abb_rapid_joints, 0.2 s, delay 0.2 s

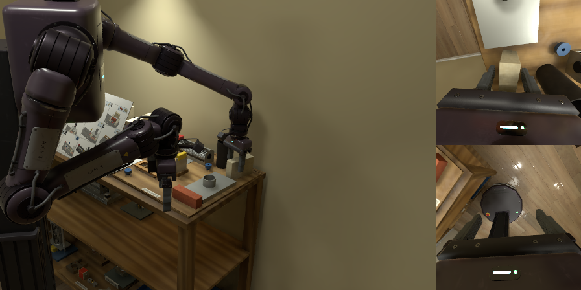R joints -22 9 -24 133 -5 -109 31, 288 -107 187, 0 0 -100, 0 -100 0, 110. L joints 65 20 -87 28 -66 -6 -58, 597 283 59, 0 0 -100, -43 90 0, 52. Torso joints 929. Base. Camera 193 -1067 776, 22 89 -41, 98 -21 6
T_ROB_R: MoveAbsJ [-22.2,8.6,-24.5,133.0,-5.4,-109.3,30.9], vmax, fine, tool0;
T_ROB_R: g_MoveTo 110.0;
T_ROB_L: MoveAbsJ [65.1,20.1,-87.1,27.9,-66.3,-5.6,-58.3], vmax, fine, tool0;
T_ROB_L: g_MoveTo 51.8;
Set_torso [929.2];
Set_base [0.0,0.0,0.0];

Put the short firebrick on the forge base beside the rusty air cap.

T_ROB_L: MoveAbsJ [65.1,20.1,-87.0,28.1,-66.3,-5.9,-57.8], vmax, fine, tool0;
T_ROB_L: g_MoveTo 14.8;
